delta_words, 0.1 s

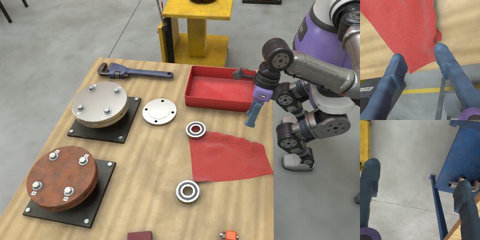R 260 608 1239, 0 100 0, -20 0 -98, 100. L 178 670 559, -22 95 -20, 26 25 93, 40. Camera 809, -5 77 64, 100 6 0

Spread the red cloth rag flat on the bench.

L left 4 down 12 away 1 tipaway 2 cw 1 tipright 3
